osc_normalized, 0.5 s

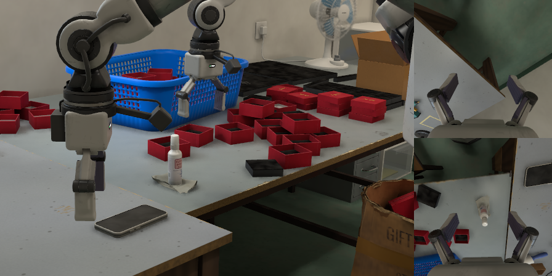R 512 -345 942, 1 0 -100, 75 66 1, 96. L 680 248 960, 0 0 -100, 0 100 0, 96. Camera 569 1085 1297, -5 -96 -28, -100 4 3

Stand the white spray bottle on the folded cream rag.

[-0.008, 0.010, 0.004, 0.000, 0.000, 0.000, -1.00, 0.003, 0.000, -0.002, 0.000, 0.000, 0.000, -1.00]
